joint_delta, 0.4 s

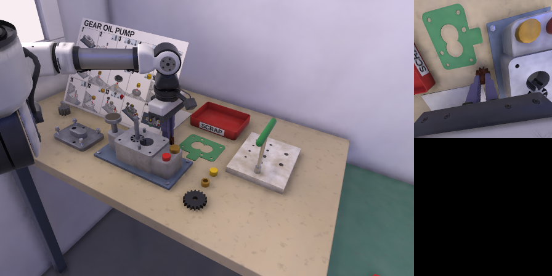R joints -64 83 94 115 98 89 39, 681 47 46, 1 0 -100, -100 -1 -1, 11. Torso joints 663. Base. Camera 124 -336 517, 74 34 -58, 46 -88 7

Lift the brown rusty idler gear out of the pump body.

R500497506499505496501489
